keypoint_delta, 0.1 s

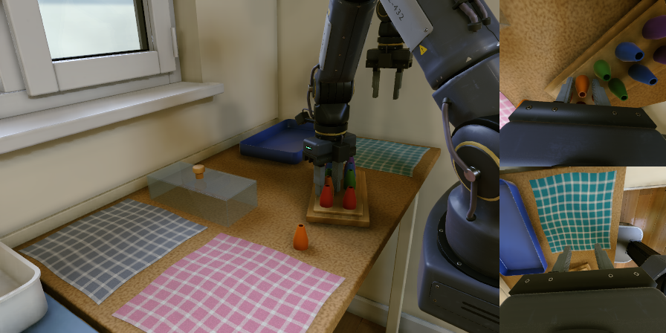R 374 206 1017, 0 100 0, 82 0 -57, 45. L 160 353 730, 0 100 0, 87 0 50, 36. Base. Camera 397, -2 37 93, 100 4 0

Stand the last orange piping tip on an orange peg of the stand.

R500500500 L500497500
